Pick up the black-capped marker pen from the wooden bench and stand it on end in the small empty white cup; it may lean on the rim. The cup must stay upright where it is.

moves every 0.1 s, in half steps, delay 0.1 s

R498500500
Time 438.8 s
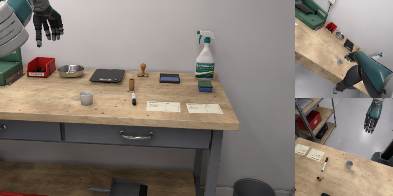C522 R412562533500600500505500600096t515488623i521606624m504606625r487607622l472604602e419534429

R512508510500504500500t500506501i500494501m500494500r500494500l500496502
R536520527500510500500t500511501i500489501m500488500r500488500l500491504
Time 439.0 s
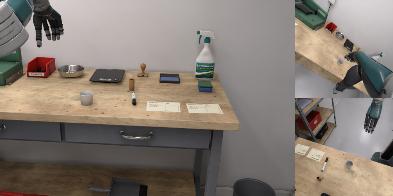C522 R412562533500600500505500600096t515488623i521605624m504606625r487607622l472604602e419534429

R563534547500518500500t500511501i500488501m500488500r500488500
R585546561500524500500t500512500i500488500m500488500r500488500
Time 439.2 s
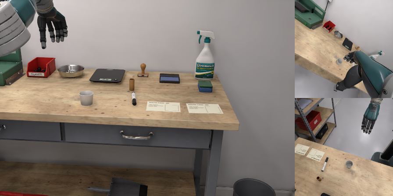C522 R415564535500600500508500600091t515494624i521599625m504601625r488601622l472600604e419534431

R593556569500528500500t500512500i500489500m500488500r500488500l501495503
R597560573500530498500t500505500i500498500m500498500r500494500l501494503
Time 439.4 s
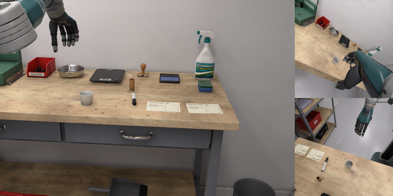C522 R426570542499600500518500598073t515502624i521590626m504591625r488591622l472596606e422534435

R597560573500532498500t501521499i500490500m500494500r500494500l501490503
R597560571502534498500t500504500i500497500
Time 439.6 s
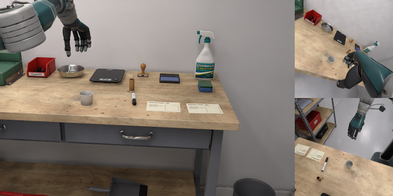C522 R436576550499600499528501596065t515507624i521587626m504588625r488586622l473592608e425536442

R595562569502536498500t500513499i500493499l500496500
R593564567500538498500t499494500i500501500
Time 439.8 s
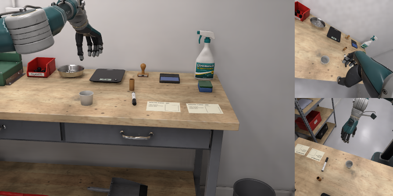C522 R443581555499600499537501593051t516517624i521582626m504585625r488584622l473586610e428539450

R593566569500540498500
R591570567500542498500
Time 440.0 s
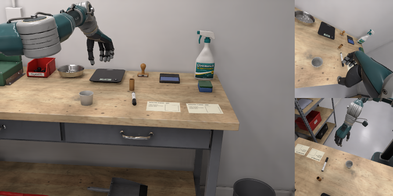C522 R455589563499600499551501586051t515516624i521582625m504583625r488583622l473585609e430544458

R587572567502544496500
R583576563502548496500
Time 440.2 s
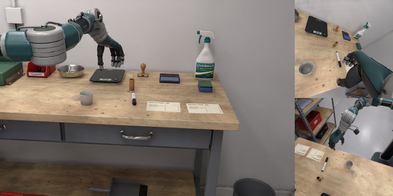C522 R464596570499600499563502578056t514512624i521583626m504583625r488583622l473586609e432551468

R579580559502550498500
R575586555500554498500
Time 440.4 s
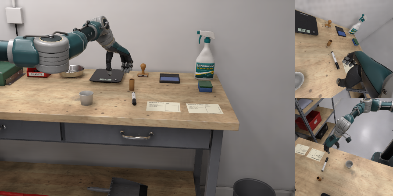C522 R473604577499600499575501566057t514511624i521583626m504583625r488583622l473586609e432560477

R565588547500556498500e464558621
R553588539500558496500
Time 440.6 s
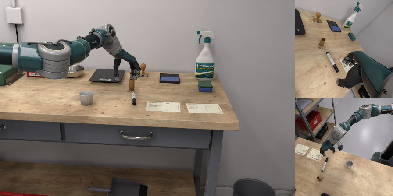C522 R481613582499600499586502551057t514511624i521583626m504583625r488583622l473586609e429567489

R538576527500552496500
R522564516500544496500
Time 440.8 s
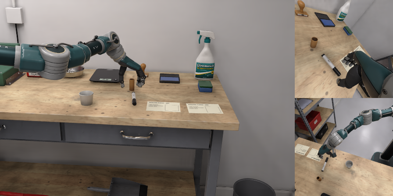C522 R486622586499600499594501534057t514511624i521583626m504583625r488583622l473586609e425572500

R510548506502532498500
R504538502502518498500
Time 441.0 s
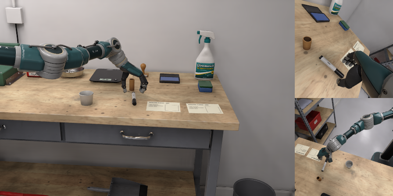C522 R488628588499600499598501521057t514511624i521583626m504583625r488583622l473586609e420574509

R500526498
R498510498500502498500
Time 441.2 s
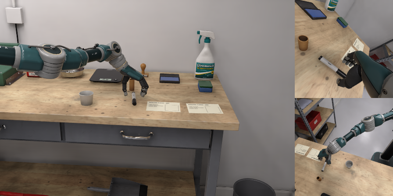C522 R489632588499600500599501516057t514511624i521583626m504583625r488583622l473586609e418575513

hold
hold
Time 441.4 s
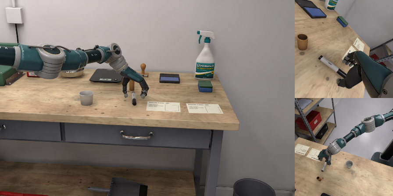C522 R489633588499600499599501515057t514511624i521583626m504583625r488583622l473586609e417576514

hold
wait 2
R494496494
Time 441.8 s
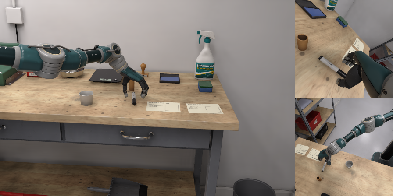C522 R489633588500600499599500515057t514511624i521583626m504583625r488583622l473586609e417576515

R490494492
hold
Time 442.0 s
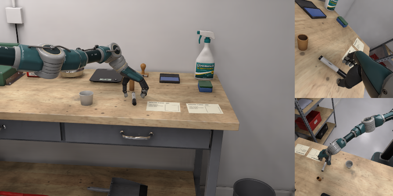C522 R489633588500600499599500516057t514511624i521583626m504583625r488583622l473586609e417576514

hold
hold
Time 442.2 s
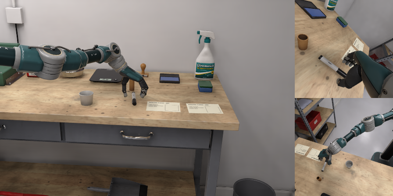C522 R488633588500600500599500515057t514511624i521583626m504583625r488583622l473586609e418576513

hold
hold
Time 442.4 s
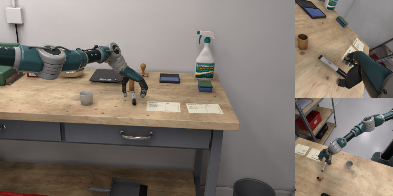C522 R488633588500600500599500515057t514511624i521583626m504583625r488583622l473586609e418576513

R500518496t501506500i500495500m500494500r500494500l500494500
R502536496t501511500i500489500m500489500r500489500l500488500
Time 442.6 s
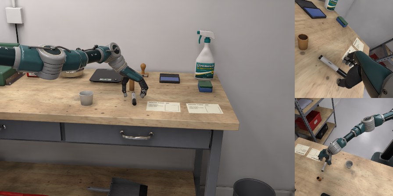C522 R488633588500600500599500515057t514511624i521583626m504583625r488583622l473586609e418576513

R500538496t500512500i500489500m500488500r500488500l500488500
R498522496t500511500i500487500m500488500r500488500l500488500
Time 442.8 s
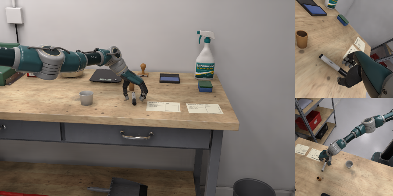C522 R489638588499600499599501515043t515518624i521576626m504576625r488576622l473577609e416577515

Rt500510500i500487500m500488500r500488500l500488500
R496500494t500509500i500486500m500488500r500487500l500488500
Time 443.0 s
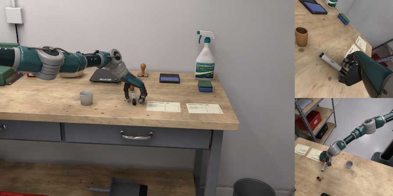C522 R489640588500600500599500515030t515524624i521569626m504569626r488569622l473571609e415578517

Rt500510500i500492499m500494500r500494500l500495500
Rt500501500m500494500r500495500l500495500
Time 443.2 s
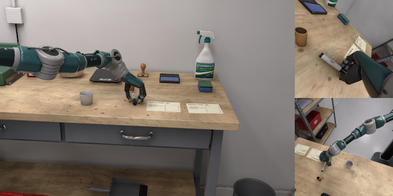C522 R489639588500600500599500515019t515528624i521563626m504563626r487563622l472564609e415578517

Rt501514495i499490496m500497498r500495500l500495500
Rt503529487i499482493m500492496
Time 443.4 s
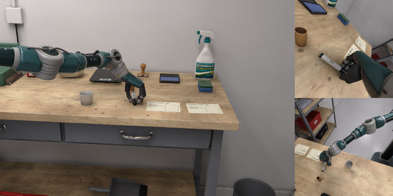C522 R490639588500600500599500515017t515529625i521561626m504561626r487560622l472561609e415578517

Rt505541479i499476490m501490495r501494497
Rt505537481m501491495r501492497
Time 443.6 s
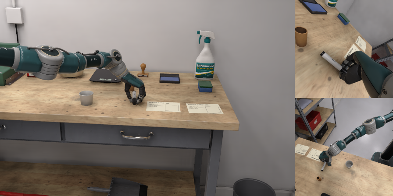C522 R489640588500600500599500515011t516533623i521559625m504559625r487558623l472558609e415578517

Ri500475489m501489495l500498500
Rt503526485i503481491r500498499l500501500
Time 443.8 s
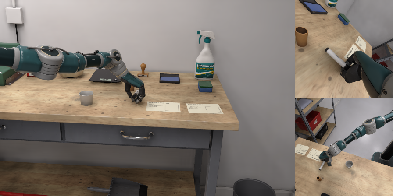C522 R489640588500600500599500515000t518548618i516555624m505554622r488553620l472557609e415578517

Rt502521488i503480491l500503500
Rt497486507i501502501m499508505r499507502
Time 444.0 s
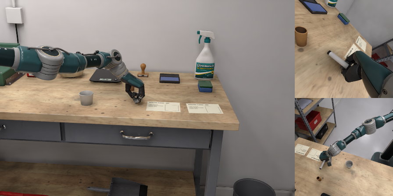C522 R489640588500600499599500515000t518549618i522555624m505549620r488551620l472557609e415578517

R494494496t497484506i500505501m499511505r499508502l500504501
R496490494t497476506i501513502m499519505r500512502l499512502
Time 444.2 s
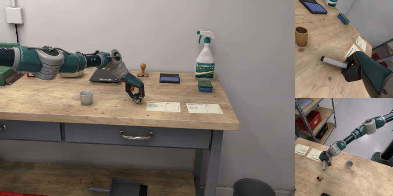C522 R489640588500600500599500515000t517545621i520556625m504553623r488555621l472560609e415578517

R496488496t499473502i501523501m500519501r500521501l499519501
Rt500476501i500523500m500521500r500523500l499519500
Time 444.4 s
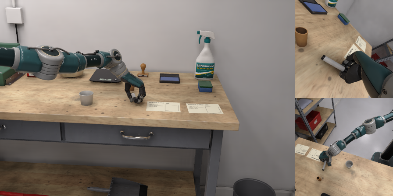C522 R489639588500600499599500515018t515531624i521564626m504564626r487562622l472566611e415578517

Rt500484500i500515499m500516500l500515498
Rr500509499l501509498
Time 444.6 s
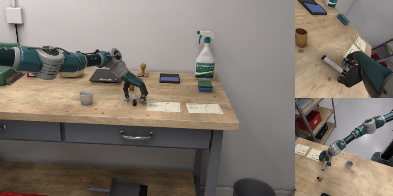C522 R489639588500600500599500515042t515518625i521576626m504573625r487575622l471577611e415577517

Rm500504500
hold
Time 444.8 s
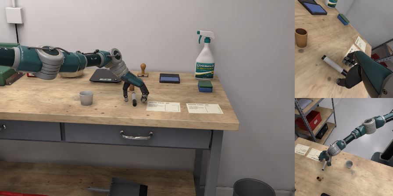C522 R489639588500600499599500515057t515511625i521583625m504583626r487583622l472585609e415577517

Rl501500500
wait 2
R498498486500496498500t500503500i500497500m500497500r500497500l500496500
R500500478500494498500t500509500i500492500m500491500r500491500l500491500
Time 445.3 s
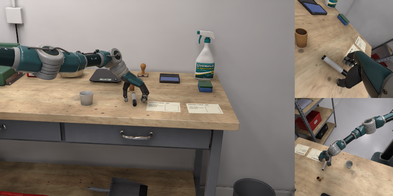C522 R489639588500600499599500515058t515510625i521583625m504583625r487583621l473585609e415577517

R502500474502494500500t500512500i500488500m500488500r500488500l500487500
R498500482t500511500i500488500m500488500r500488500l500487500
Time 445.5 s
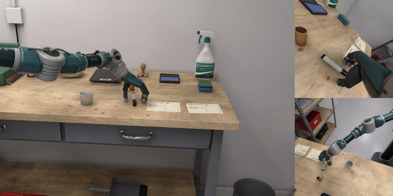C522 R490639587501600499598499517052t515513625i521580625m504580626r487580621l473581609e417578513

R496498490t500511500i500488500m500487500r500488500l500488500
Rt500510500i500488500m500487500r500488500l500488500
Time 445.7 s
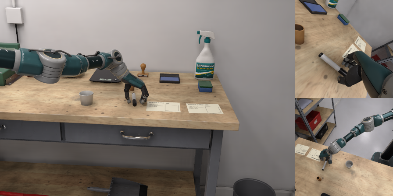C522 R490639585500600500598500519036t515521625i521572625m504572626r487572621l472573609e418579510

Rt500511500i500489500m500489500r500489500l500495500
Rt500510500i500494500r500495500l500495500
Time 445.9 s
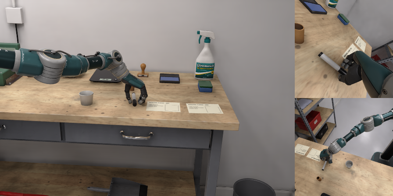C522 R490639585500600500598500519023t515527625i521565626m504564626r487565622l472565609e419579510

Rt500501499i500499499m500499499r500495500l500495500
Rt501509497i500495498m500498498r500495500l500494500
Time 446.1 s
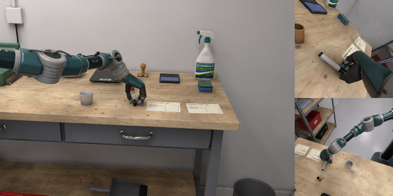C522 R490639585500600500598500519015t515530625i521561626m504559626r487559622l472563609e419579510

Rt502517493i499491496m500496497
Rt502523492i499488496m500495498r501497499
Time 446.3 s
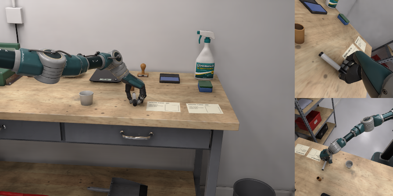C522 R490639585500600500598500519015t515530625i521561625m504559625r487558622l472558609e419579510

Rt501521492r501496499
R496484496496498498500t501521492i500486495m501494498r501496498l500499500
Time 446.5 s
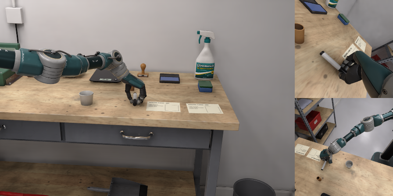C522 R490639585500600500598500519013t516532624i521561625m504559625r487557622l472557609e419579510

R494462494492494494500
R490436490484484490500
